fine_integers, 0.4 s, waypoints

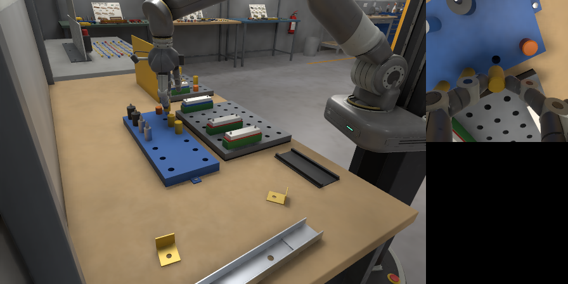R 720 -124 963, 0 -4 -100, -12 -99 4, 19, tips 0 -23 175, 30 107 170, 0 19 177, -30 108 170. Base. Camera 677 758 1282, -12 -87 -48, -99 12 3
72014,-12447,96270,30928,-1785,9,1858,0,-2293,17520,3034,10662,17041,0,1895,17690,-3034,10776,16965,0,0,0

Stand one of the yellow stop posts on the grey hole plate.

63114,-10658,98668,30931,-1798,-49,372,0,-833,16991,3034,9941,17493,0,-299,16781,-3034,9859,17529,7,1,-2
